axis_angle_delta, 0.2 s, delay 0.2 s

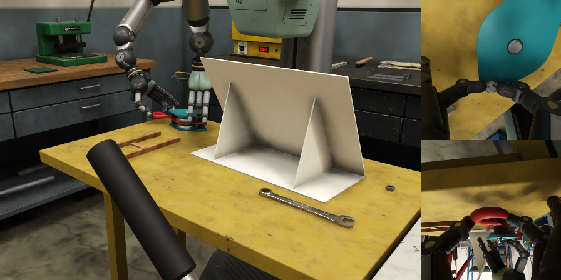R 383 -183 897, -24 64 -73, -94 -35 0, 42, tips 0 -32 144, 23 82 143, 0 28 145, -23 81 143. L 288 -23 914, 0 0 -100, -57 -82 0, 11, tips 0 16 128, 23 -87 141, 0 -13 130, -23 -87 141. Base. Camera 864 1139 1263, -44 -84 -32, -89 46 0

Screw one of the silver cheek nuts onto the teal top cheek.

right position: -0.2 0.0 -0.5; rotation: -0.80 0.27 0.53 0.3; gripper: 2.7; thumb: 0.0 1.5 -0.4; index: 0.0 0.0 0.0; middle: 0.0 -2.1 -0.6; ring: 0.0 0.0 0.0
left position: 0.0 -0.1 0.1; rotation: -0.01 -0.01 -1.00 23.5; gripper: 0.0; thumb: 0.0 -0.4 -0.2; index: 0.0 0.0 0.0; middle: 0.0 0.8 -0.4; ring: 0.0 0.0 0.0
